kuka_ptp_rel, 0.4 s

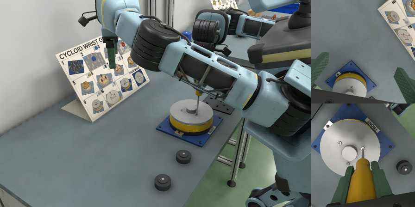R joints 114 7 -80 108 -86 99 45, 357 39 192, 1 0 -100, -83 55 -1, 27. L joints 134 19 -100 54 -72 100 71, 618 188 302, 0 0 -100, 60 -80 0, 110. Torso joints 446. Base. Camera 12 855 688, 46 -70 -54, -84 -54 0

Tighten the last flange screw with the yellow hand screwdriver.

R: PTP_REL {A1 2.17, A2 0.43, A3 -1.77, A4 0.06, A5 1.73, A6 -2.04, A7 -41.15}
R: GRIP(0.3)
L: PTP_REL {A1 0.22, A2 0.02, A3 0.05, A4 0.05, A5 0.02, A6 0.10, A7 0.05}
SET_torso({t1 -0.9})
